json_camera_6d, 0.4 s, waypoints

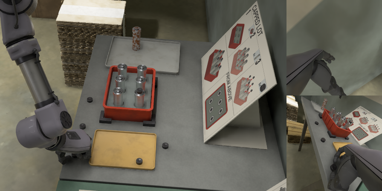R -196 179 1160, -3 73 69, 80 -39 45, 17, tips 15 24 108, 23 68 110, 5 44 74, -11 40 66, -27 38 59. L 355 -608 1704, -4 73 69, -100 -8 3, 96, tips 15 12 123, 26 -105 124, 5 -106 125, -16 -106 122, -40 -102 103. Base. Camera 1751, 4 -73 -69
{"right": {"position": [-0.196, 0.179, 1.160], "rotation": [-0.596, -0.566, 0.570, 0.802, -0.392, 0.450], "gripper": 0.017, "thumb": [0.015, 0.024, 0.108], "index": [0.023, 0.068, 0.110], "middle": [0.005, 0.044, 0.074], "ring": [-0.011, 0.040, 0.066], "little": [-0.027, 0.038, 0.059]}, "left": {"position": [0.355, -0.608, 1.704], "rotation": [-0.079, 0.683, -0.726, -0.996, -0.080, 0.033], "gripper": 0.096, "thumb": [0.015, 0.012, 0.123], "index": [0.026, -0.105, 0.124], "middle": [0.005, -0.106, 0.125], "ring": [-0.016, -0.106, 0.122], "little": [-0.040, -0.102, 0.103]}, "base": [0.000, 0.000, 0.000]}

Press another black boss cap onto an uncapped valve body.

{"right": {"position": [-0.197, 0.179, 1.160], "rotation": [-0.596, -0.566, 0.570, 0.802, -0.391, 0.451], "gripper": 0.009, "thumb": [0.015, 0.029, 0.108], "index": [0.022, 0.061, 0.110], "middle": [0.005, 0.044, 0.074], "ring": [-0.012, 0.040, 0.065], "little": [-0.027, 0.038, 0.059]}, "left": {"position": [0.355, -0.609, 1.704], "rotation": [-0.079, 0.683, -0.726, -0.996, -0.080, 0.033], "gripper": 0.096, "thumb": [0.015, 0.012, 0.123], "index": [0.026, -0.105, 0.124], "middle": [0.005, -0.106, 0.125], "ring": [-0.016, -0.106, 0.122], "little": [-0.040, -0.102, 0.103]}, "base": [0.000, 0.000, 0.000]}
